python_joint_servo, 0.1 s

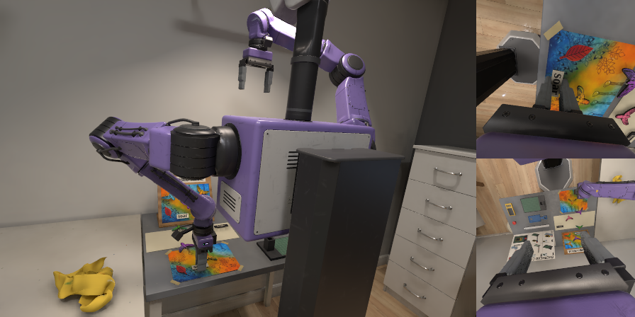R joints 154 19 76 80 94 140 -171, 355 -47 643, 0 0 -100, 0 100 0, 94. L joints 93 35 39 130 -108 -62 28, 273 148 34, 0 1 -100, 100 -6 0, 19. Torso joints 835. Base. Camera -390 379 560, 87 -45 -21, -44 -89 8
right.servo_j([2.688, 0.339, 1.318, 1.398, 1.648, 2.439, -2.983])
right.gripper.move(0.094)
left.servo_j([1.628, 0.618, 0.678, 2.269, -1.882, -1.077, 0.494])
left.gripper.move(0.019)
torso.move(0.835)
base.move(0.000, 0.000, 0.000)

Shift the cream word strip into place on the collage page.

right.servo_j([2.688, 0.337, 1.318, 1.397, 1.648, 2.439, -2.982])
left.servo_j([1.629, 0.600, 0.691, 2.270, -1.867, -1.083, 0.514])
left.gripper.move(0.010)
base.move(0.000, 0.000, -0.001)
